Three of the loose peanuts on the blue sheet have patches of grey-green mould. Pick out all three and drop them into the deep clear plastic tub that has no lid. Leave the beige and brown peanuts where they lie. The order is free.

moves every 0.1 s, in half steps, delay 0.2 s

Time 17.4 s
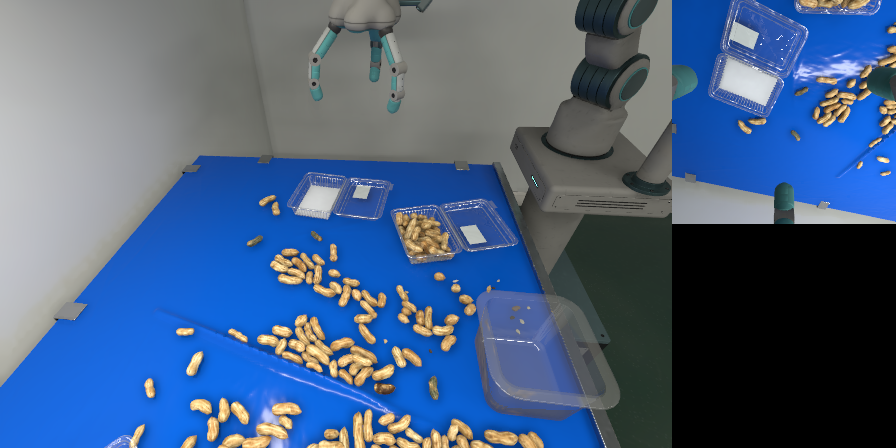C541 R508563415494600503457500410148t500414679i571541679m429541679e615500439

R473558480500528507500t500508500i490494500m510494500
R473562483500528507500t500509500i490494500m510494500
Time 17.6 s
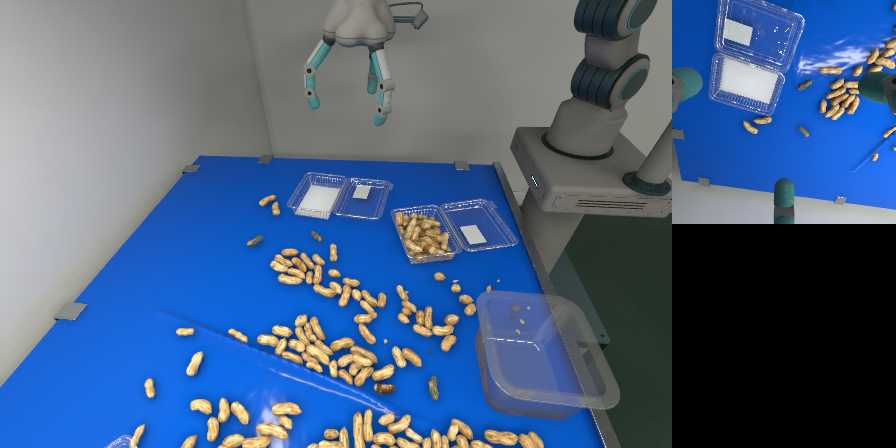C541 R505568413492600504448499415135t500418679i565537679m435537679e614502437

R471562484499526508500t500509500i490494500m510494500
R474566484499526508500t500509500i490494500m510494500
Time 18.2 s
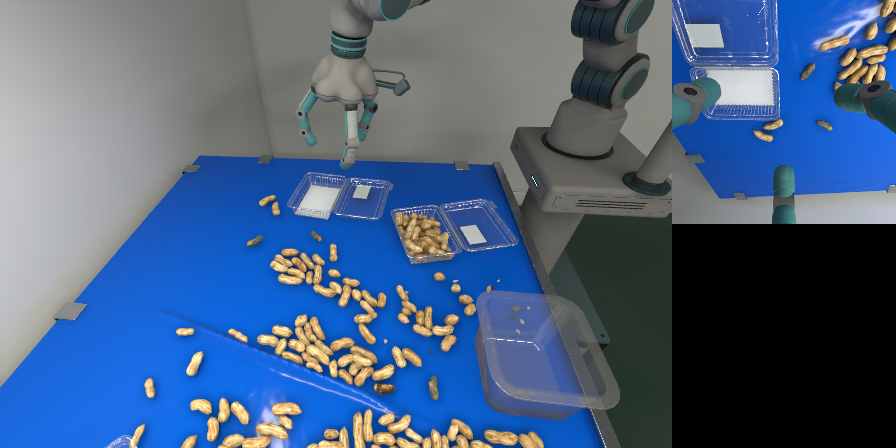C541 R495590407486599507424494436097t500434679i547527679m453527679e607508432

R475582493497526510500t500512500i490494488m510494488
R475580493497526510500t500512498i489494484m511493484
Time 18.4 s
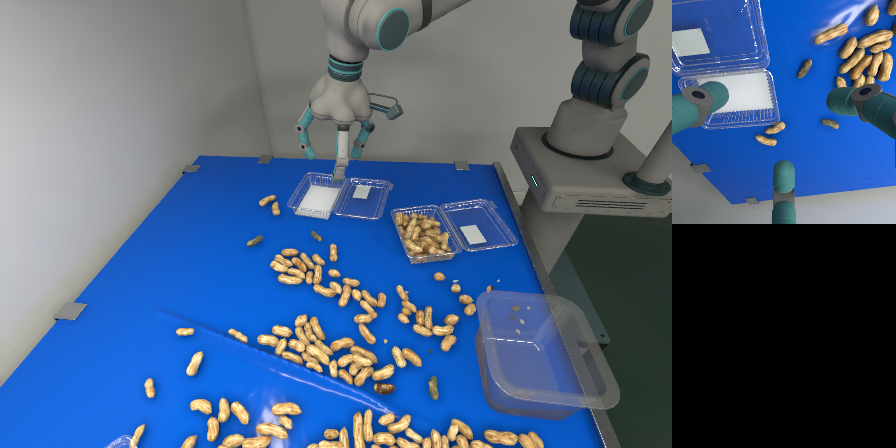C541 R492598406484598508418491444083t500442679i541524678m459524678e604511431

R474580494497528510500t500512493i491495489m509495489
R474578494497528510500t500511489i496498494m503498494
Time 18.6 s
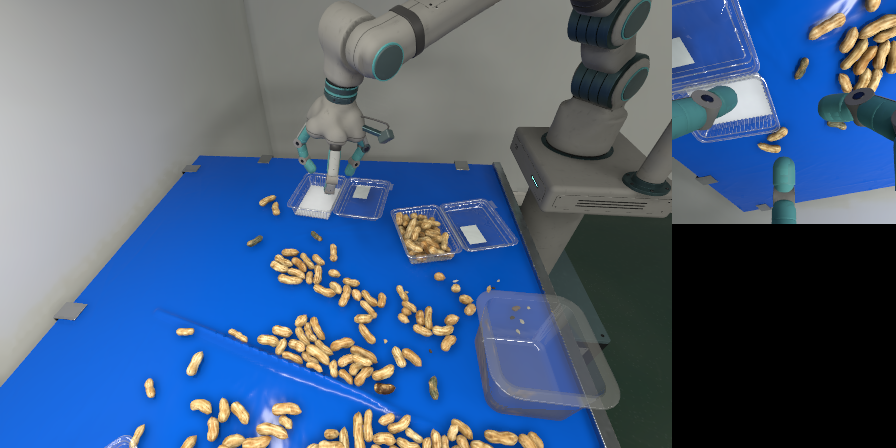C541 R489607405481598509413488452066t500449679i534519670m466519670e602514429

R475578496497526510500t500511486i497498498m503499498
R478574496495526511500t500511488
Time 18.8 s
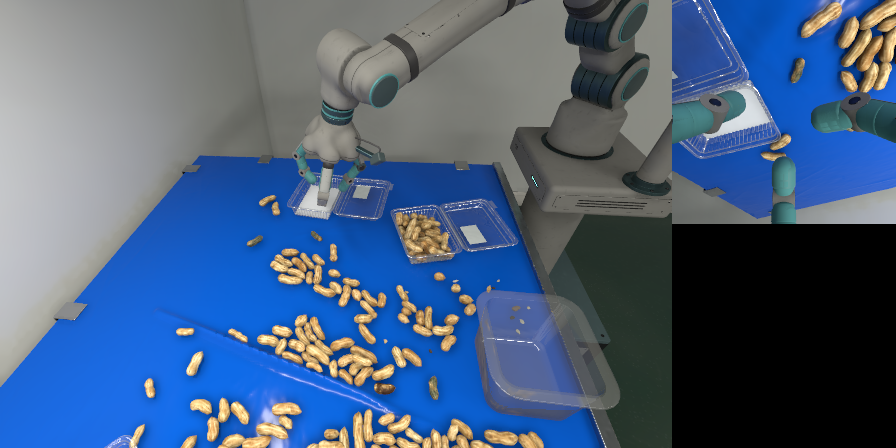C541 R486616404479597510409485462052t500457675i528516662m472516662e599518427

R482570498495524511500t500509497i493496496m507496496
R484554502497520510500t500496505i499499500m501499500
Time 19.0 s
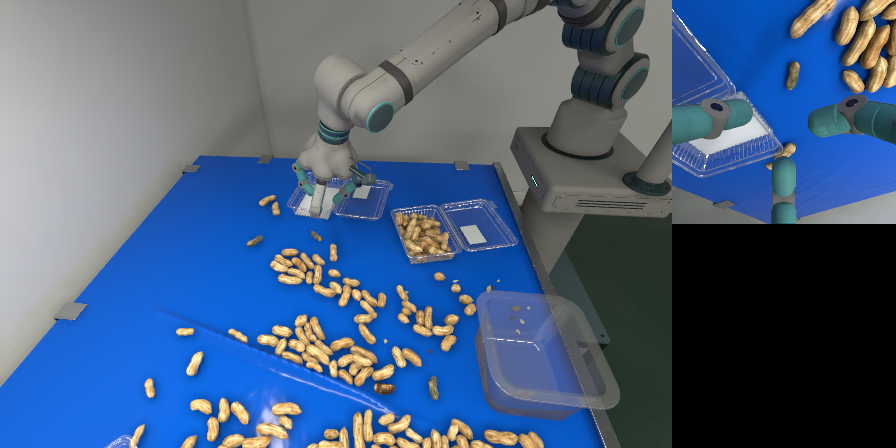C541 R484624404477597511406481472047t500464666i527516661m472516661e596522426

R488540504497514507500t500499500
R492520503t500501496
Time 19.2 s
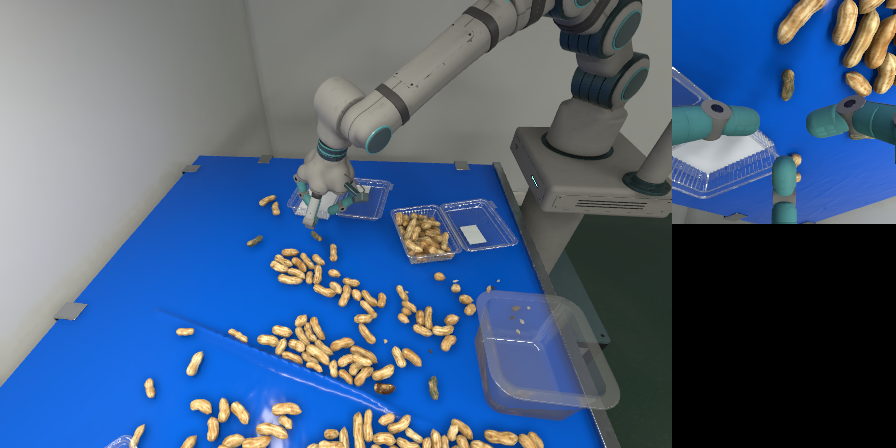C541 R481633404475596512404477483038t500469665i523513659m476514659e594526425

Ri501501501
hold
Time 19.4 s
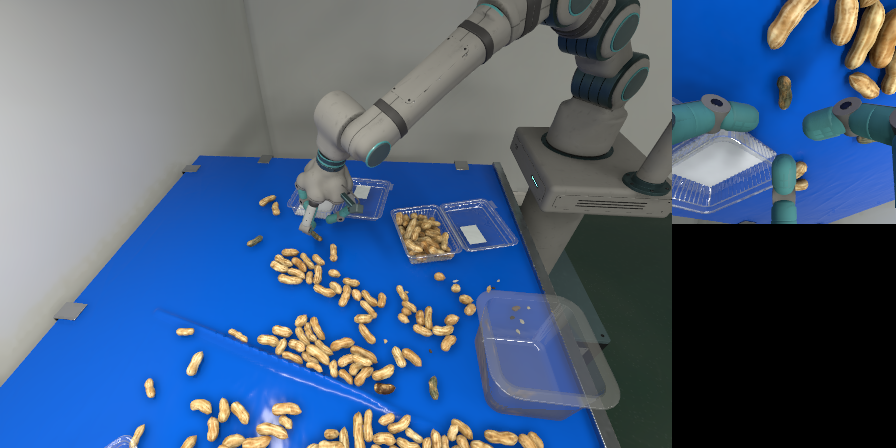C541 R480635404474596512404476486041t500466665i525514660m475514660e594527425

Rt500501499
R500502500
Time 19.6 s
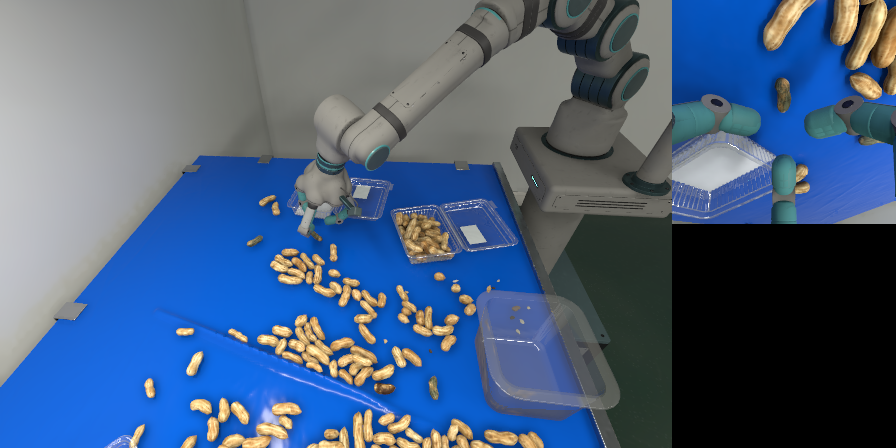C541 R480636404474596512404476485040t500469661i525515661m474515661e594527425

R498518501
R496536501
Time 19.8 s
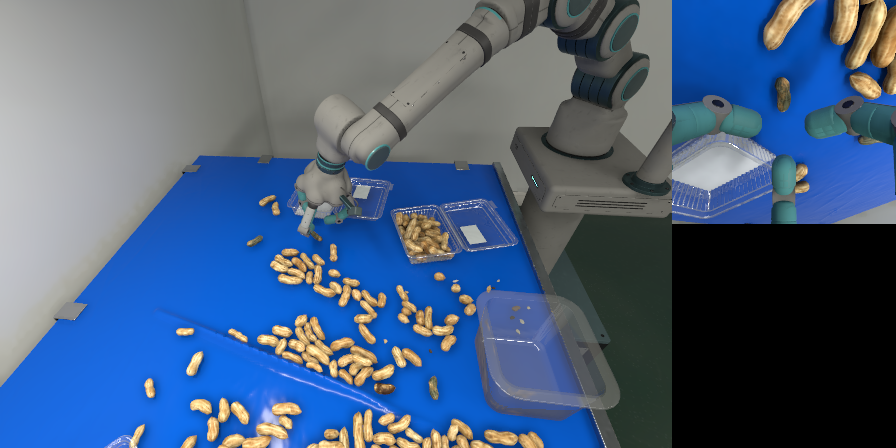C541 R480636404474596512404475485040t500470661i525515661m474515661e594527425

R493542500
R493536500
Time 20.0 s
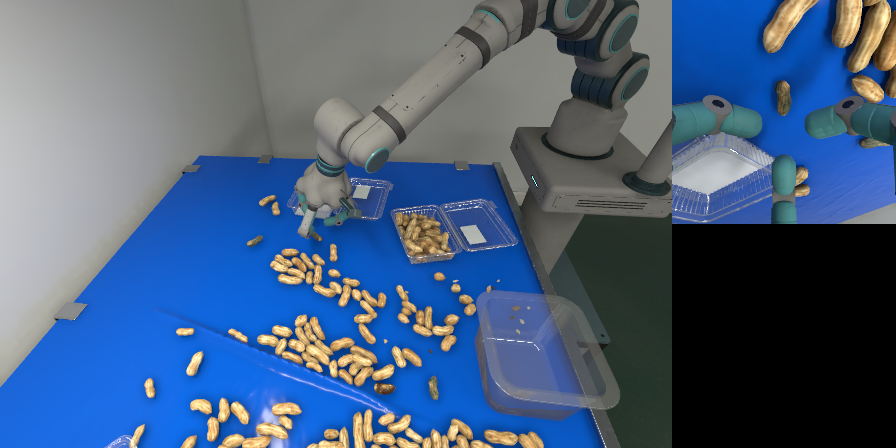C541 R480640404474596512404476485040t500470661i525515661m474515661e592529424

R496528501
R496518501
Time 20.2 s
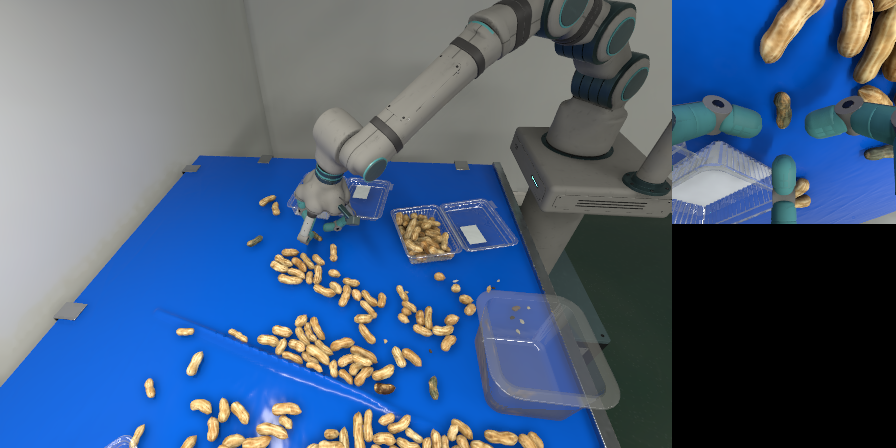C541 R479644404474596512404476485040t500470661i525515661m474515661e591531424

R498508501
hold
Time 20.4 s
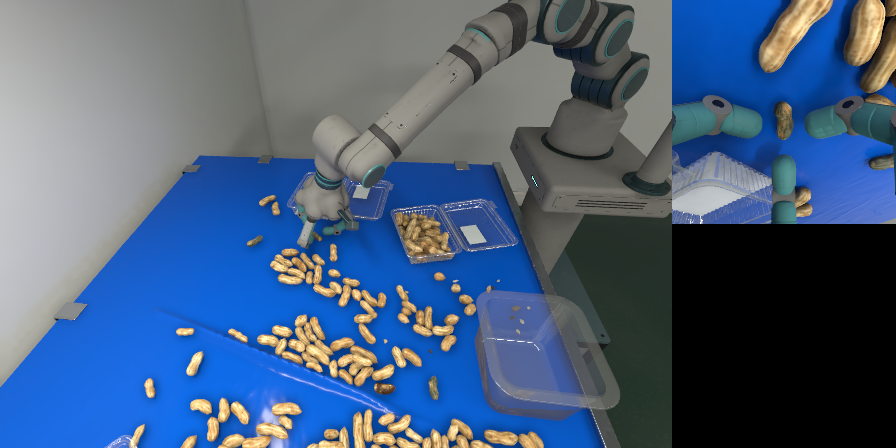C541 R478646404474596512404476485040t500470660i525515661m474515661e590533424

Rt500500501
Rt500504501i496497500m504498500
hold
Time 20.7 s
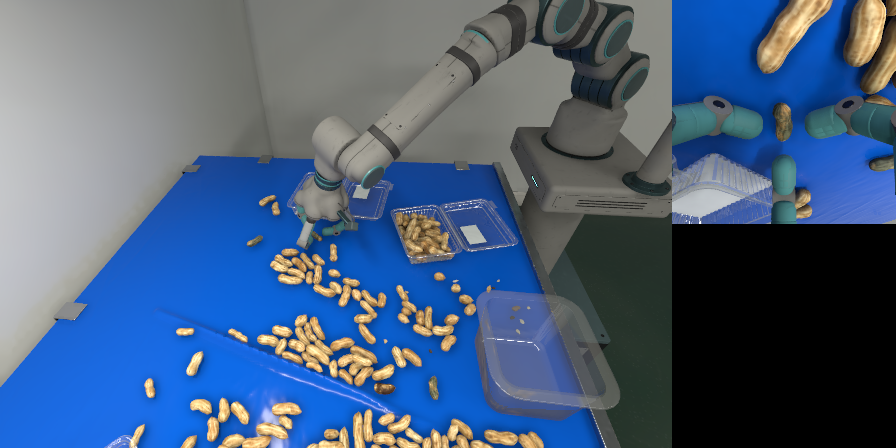C541 R478646404474596512404476485039t500470660i525515661m474515661e590533424

Rt500504501i496497500m504498500
R500504500t500504500i495498500m504498500
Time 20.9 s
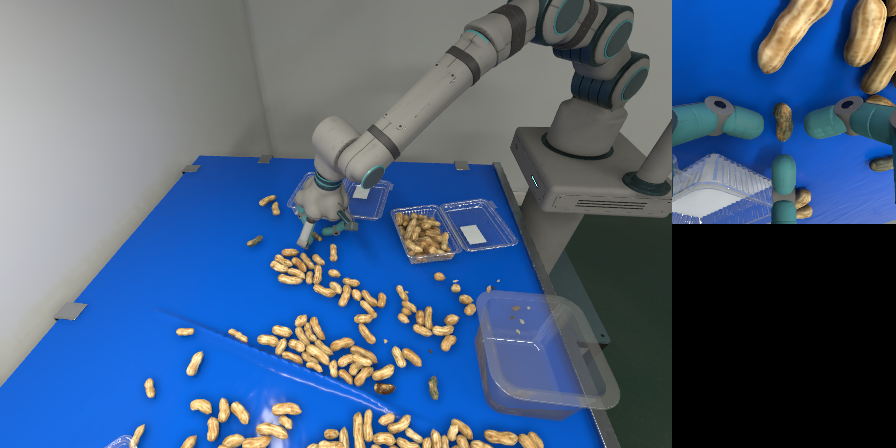C541 R478646404474596512404476485034t500473661i523513661m477513661e590533424

Rt500504500i495498500m504498500
Rt500504500i495498500m504497500
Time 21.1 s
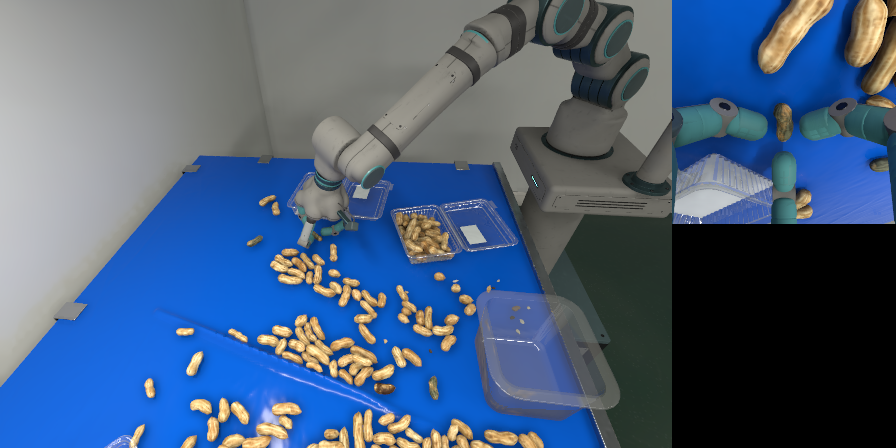C541 R478646404474596512404476485030t500475661i521512661m478512661e590533424

Rt500504500i495497500m504497500
Rt500504500i495497500m504497500
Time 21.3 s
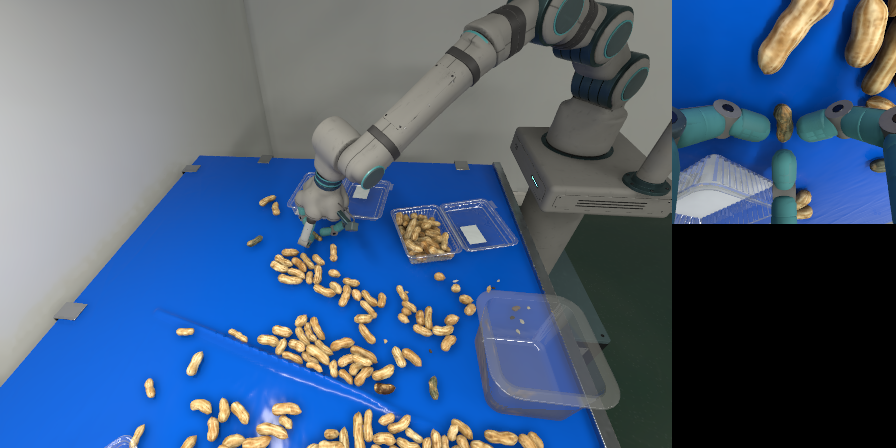C541 R478646404474596512404476485024t500478661i518510661m481511661e590533424

Rt500504500i495497500m505498500
Rt500504501i495497500m505498500
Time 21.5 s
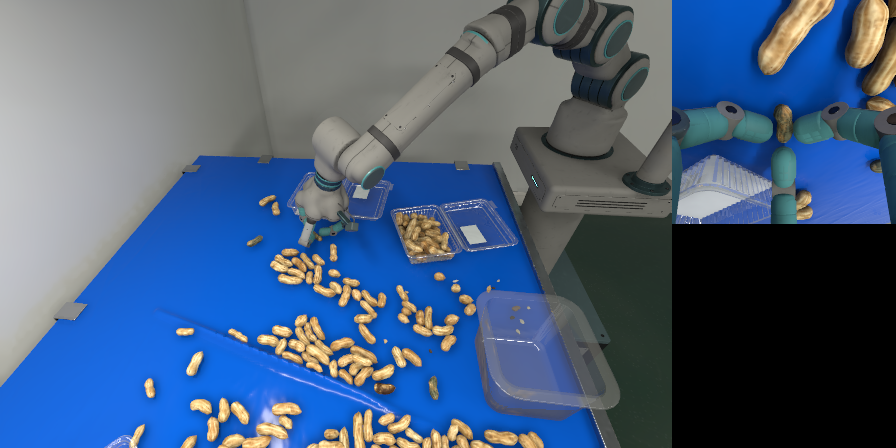C541 R478646404474596512404476485018t500480660i515509661m483509661e590533424

Rt500504501i498499500m505498500
Rt500500499i499499499m501499499
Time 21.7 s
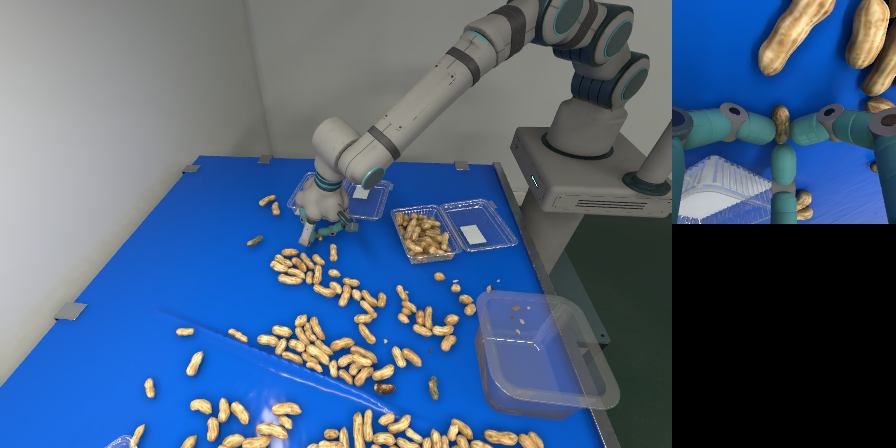C541 R478646404474596512404476485013t500482661i513508662m486508661e590533424

Rt500501498i496497496m503498497
Rt500502497i495496495m503498496
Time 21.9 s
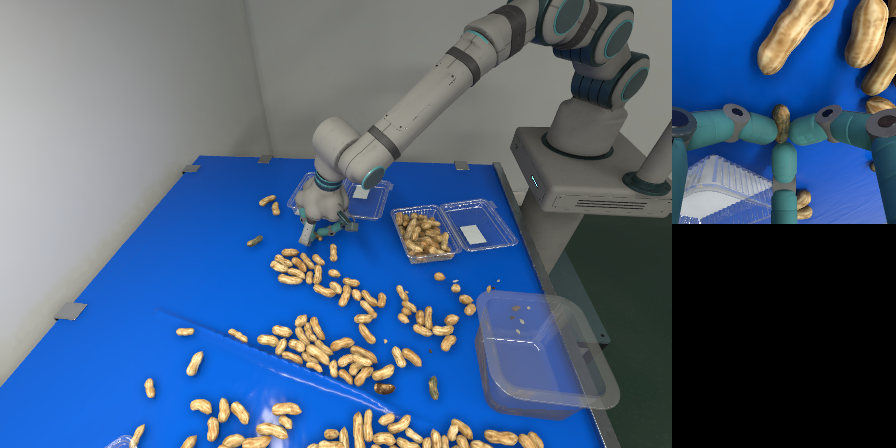C541 R478646404474596512404476485011t500484662i512508662m487508662e590533424

Ri496497497m502499498
Rt500502499i498497498
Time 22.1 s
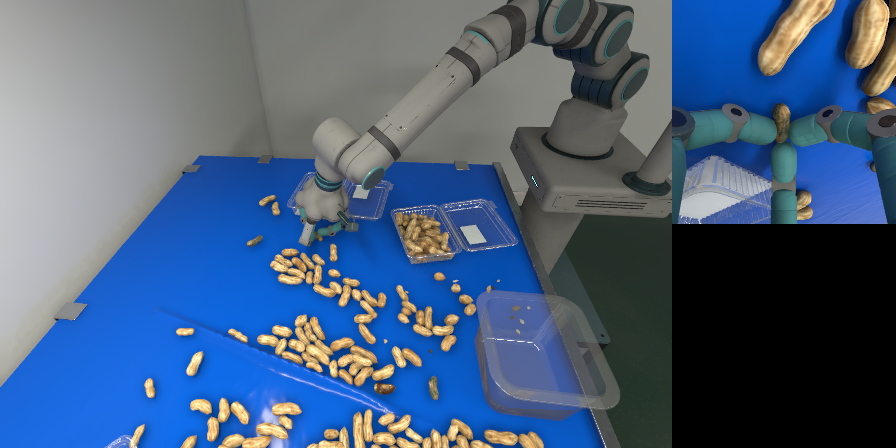C541 R478646404474596512404476485011t500483660i512508661m487507660e590533424

Rm501500499
hold
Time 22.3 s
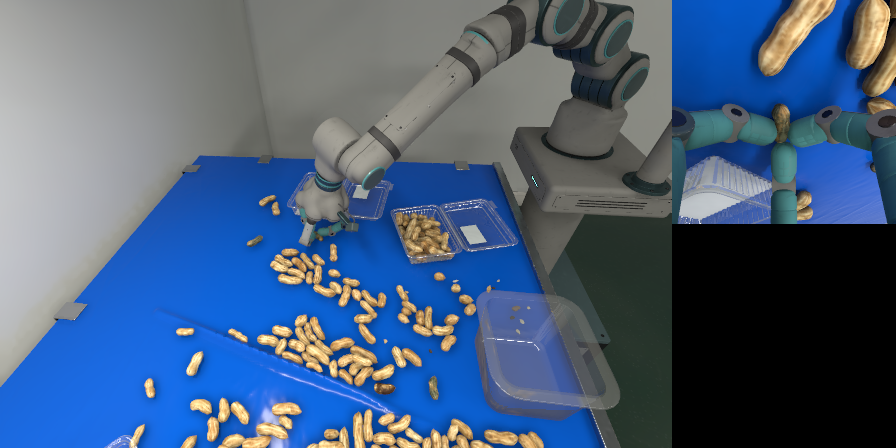C541 R478646404474596512404476485011t500483660i512508661m487507660e590533424

hold
R500492500
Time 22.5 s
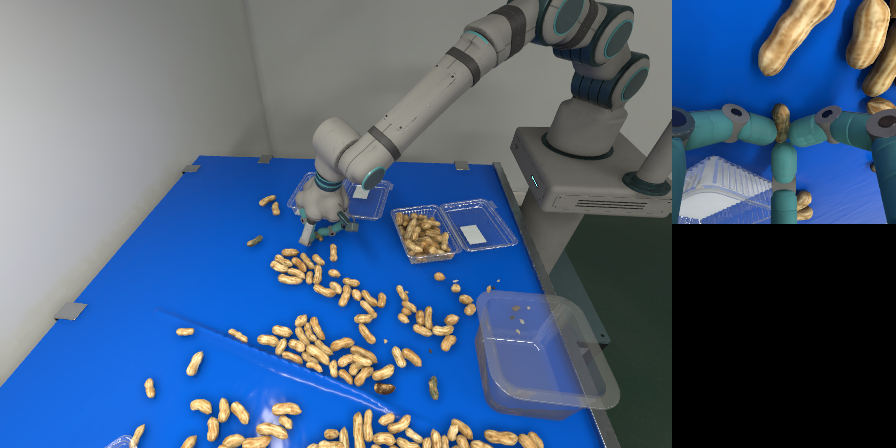C541 R478646404474596512404476485011t500483660i512508661m487507660e590533424

R501482502
R507472495
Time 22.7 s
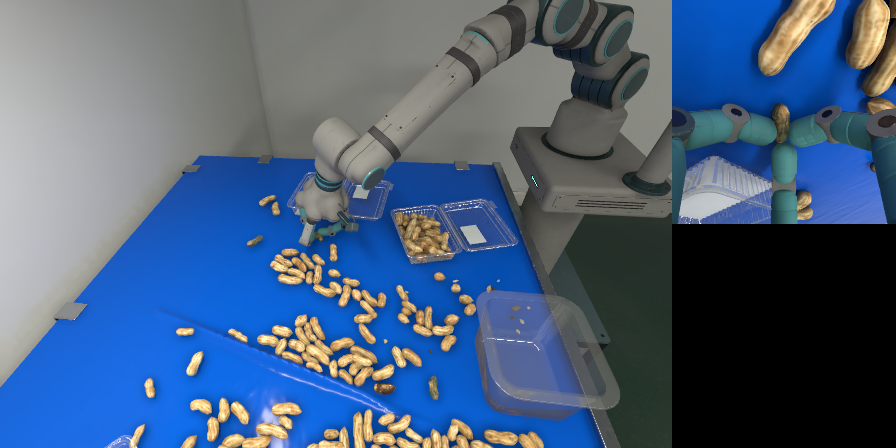C541 R479646404474596512404476485011t500483660i512508661m487507660e590533424

R513468491
R516462488
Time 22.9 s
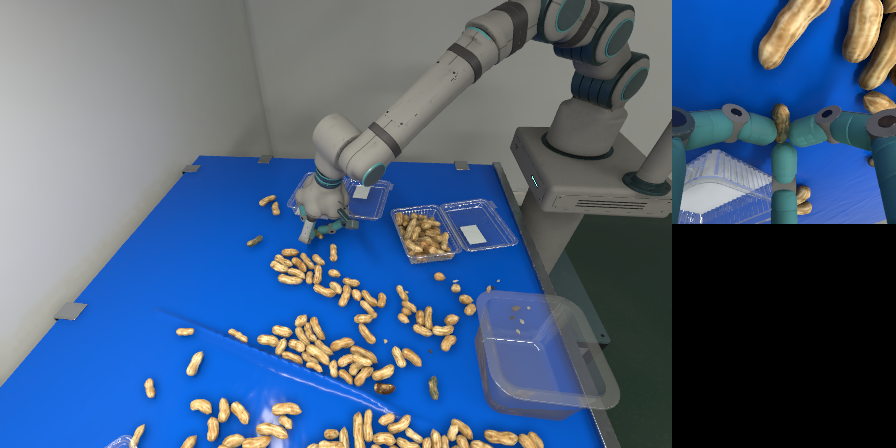C541 R479642404474596512404475485011t500483660i512508661m487507660e591531424

R513460491
R508472494
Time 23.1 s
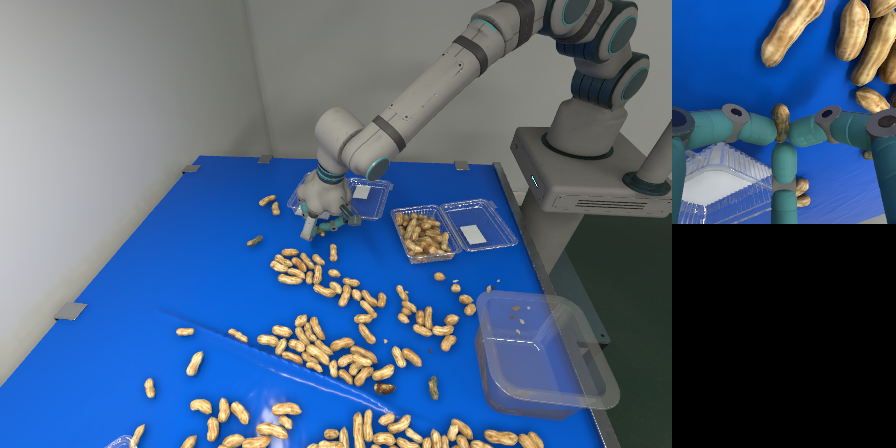C541 R481639403473596512404475485011t500483660i512508661m487507660e593528424

hold
hold
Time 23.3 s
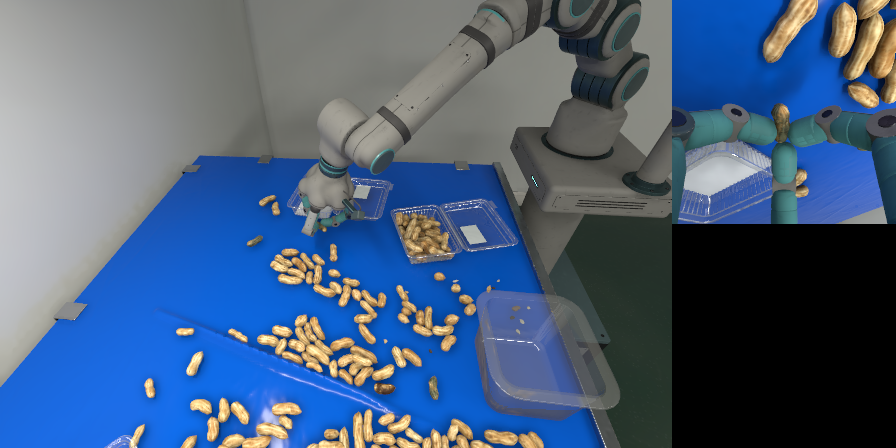C541 R482636402473596512404475485011t500483660i512508661m487507660e595526424

hold
R516492481497502500500t500502498i498496497m500499500
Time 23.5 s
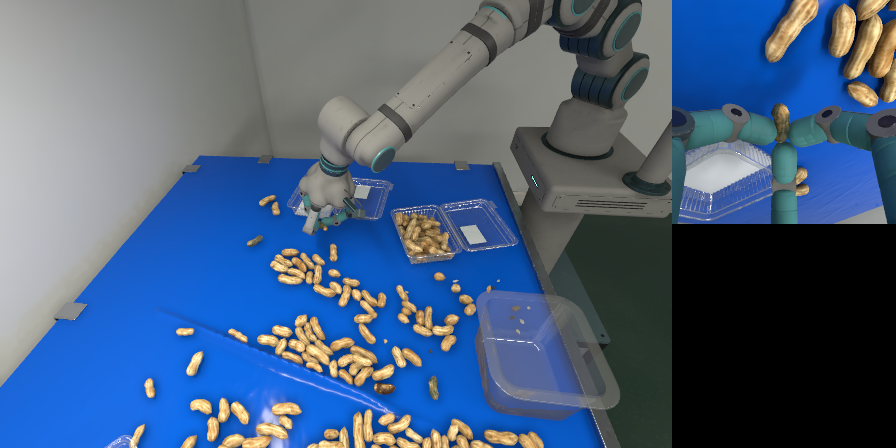C541 R482636402474596512404475485011t500483660i512508661m487507660e595526424

R536486462494506499500
R554476444492506499500
R564470435493504497500
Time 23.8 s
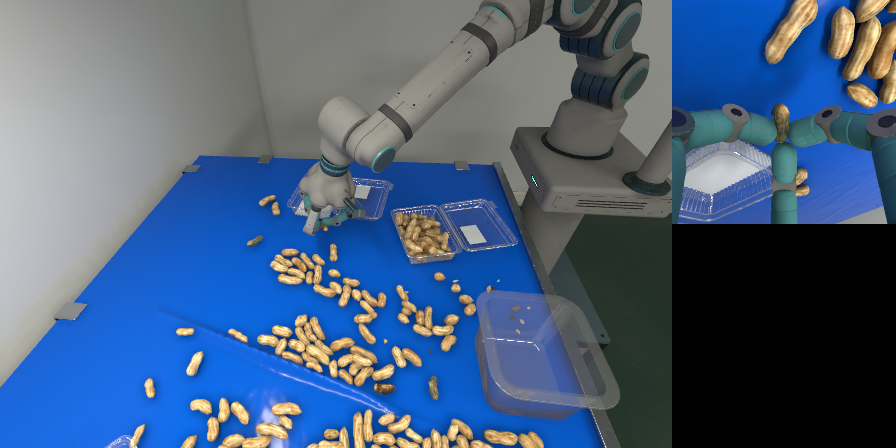C541 R484635399474596511404475487011t500483660i512507661m487507660e597524423

R568464430493504497500t500502499i499497498m500501501
R570466433493504497500m500501500
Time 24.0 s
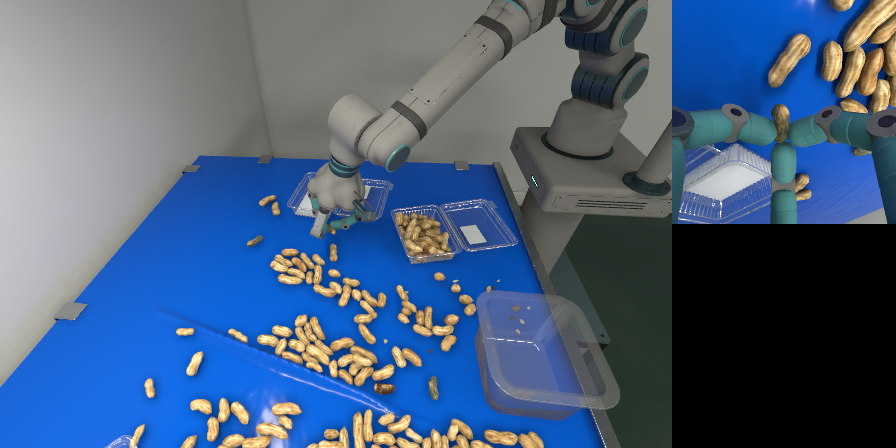C541 R491632393474596509404475490011t500483660i512507661m487507660e602520422

R568468434i498496498m502499499
R567470432496502498500t500503498m503498497
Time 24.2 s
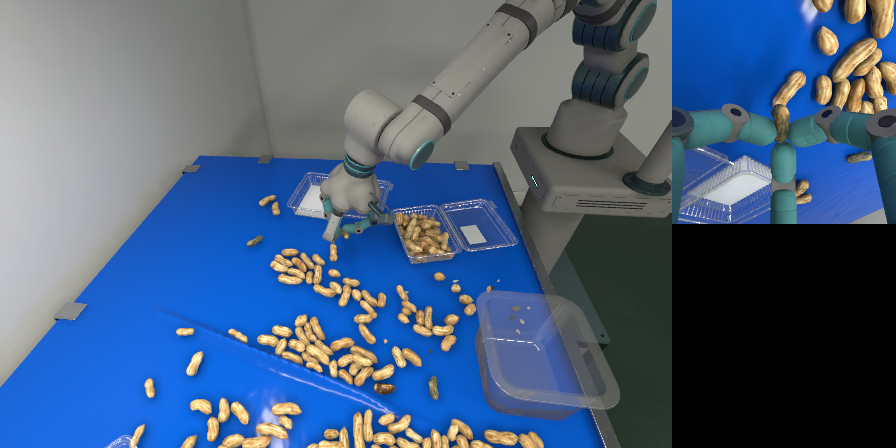C541 R498628385475597507403476492011t500483660i512507661m487507660e607515421

R567472432495504496500m502499499
R567470432495504496500t500502499i498497498m501500499
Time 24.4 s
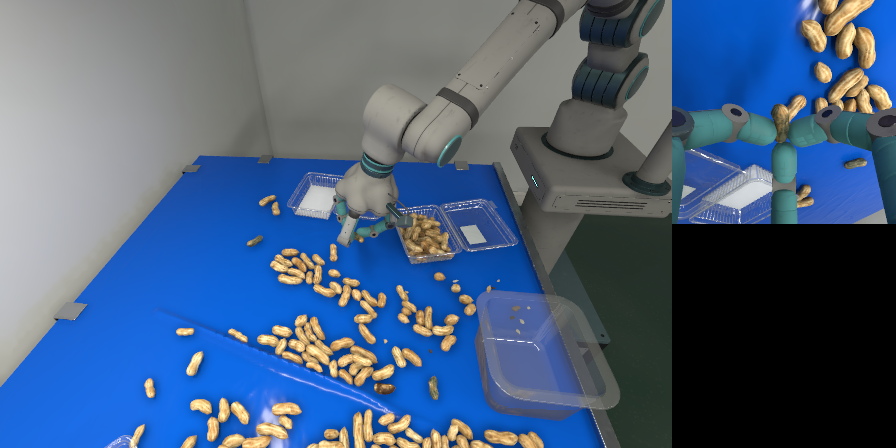C541 R506625378475597506403476493011t500483660i512507661m488507660e612512419

R568472430496502498500
R565474426496502498500
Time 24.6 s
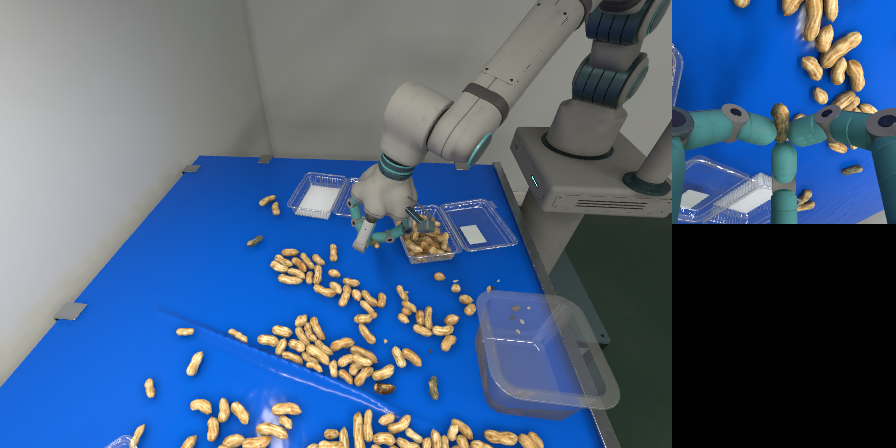C541 R513622370476597504403476495011t500483660i512507661m488507660e616510418

R569474428496502498500
R570474430496502498500
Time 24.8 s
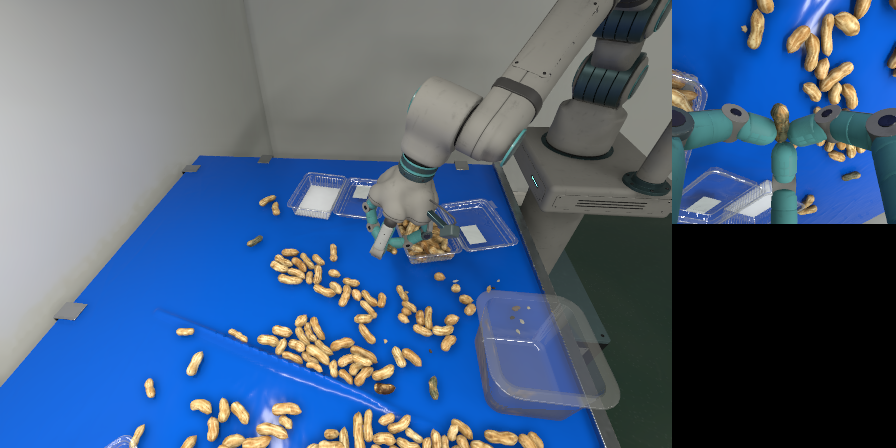C541 R521619362476597503403476496011t500482660i512507661m488507660e620509416

R572476429495502496500
R572482429495504496500
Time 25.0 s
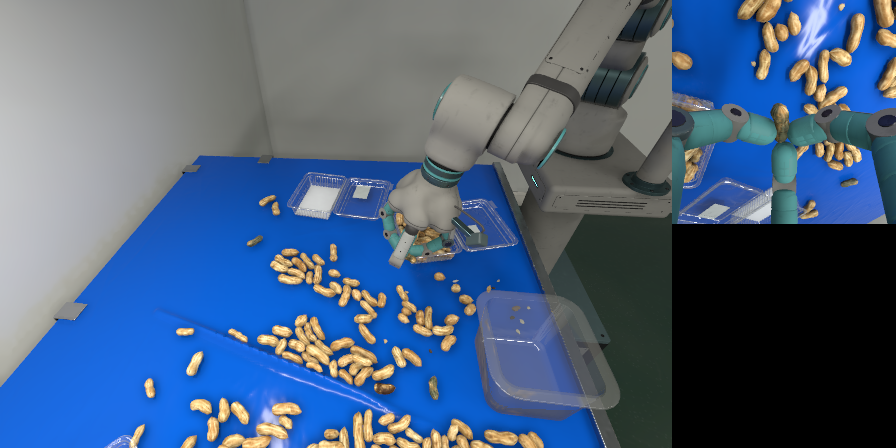C541 R528616354476597502403477497011t500482660i512507661m488507660e624507415

R569484428496504498500
R568490430496502498500
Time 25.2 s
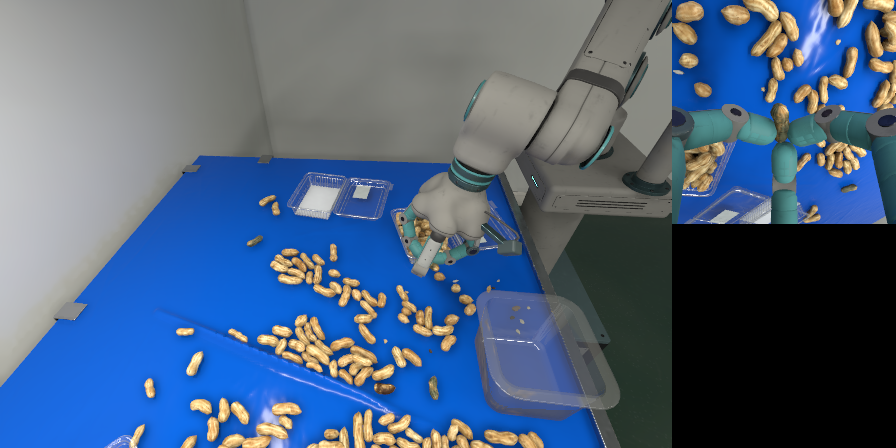C541 R538613345478597500403478499011t500482660i512507661m488507660e627506413

R569496428495502496500
R572500426493504497500
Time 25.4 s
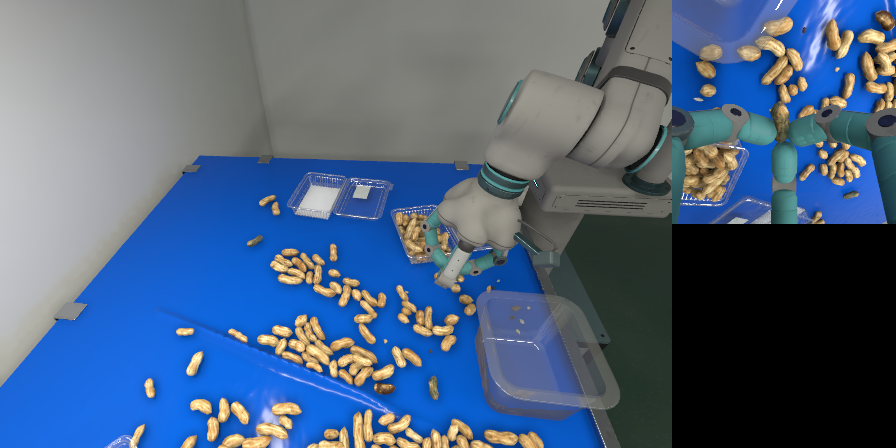C541 R544612338478597500403478500011t500482660i512507661m488507660e630506411

R574506425493504497500
R570512430493502497500
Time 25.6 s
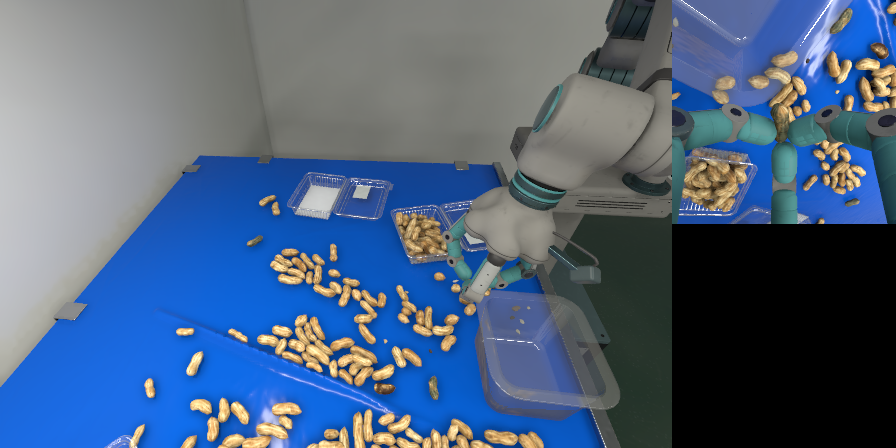C541 R554612329479598498402479503011t500482660i512507661m488507660e633507409

R554518449496502498500
R536514467496502498500t500503498m501499499
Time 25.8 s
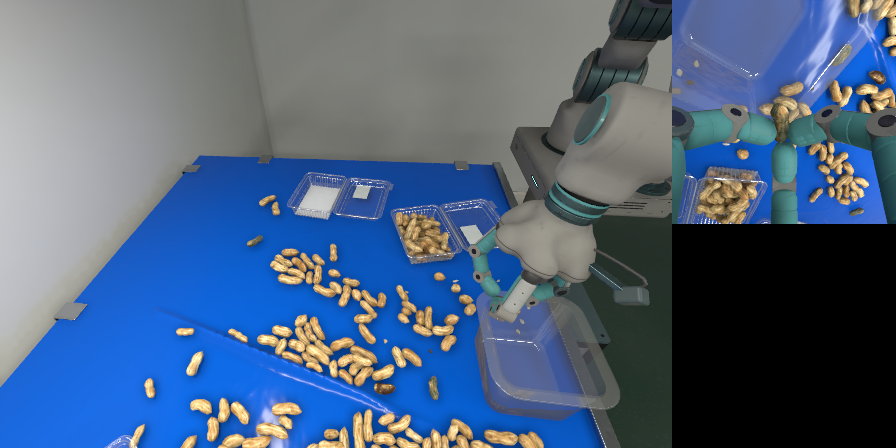C541 R562613321479598496402479504011t500482660i512507661m488507660e635508406

R517508486i497496497m501498499
R505502497i498497498m500499499
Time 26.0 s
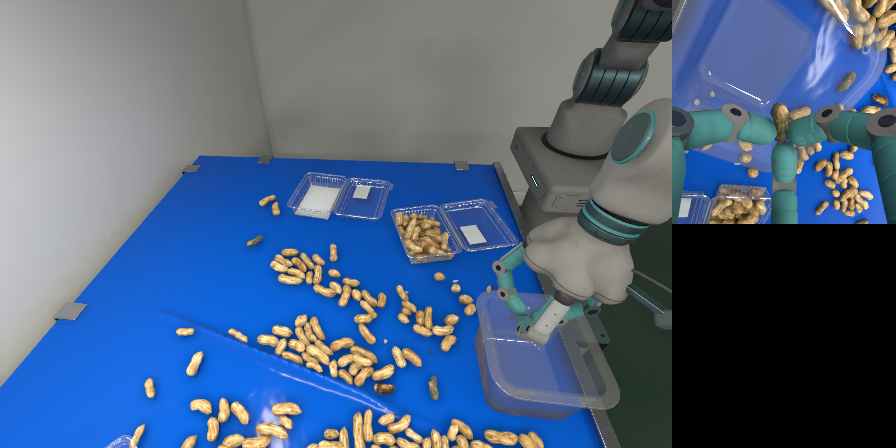C541 R565615317479598496402480505011t500482660i512507661m488507660e637509404

hold
hold
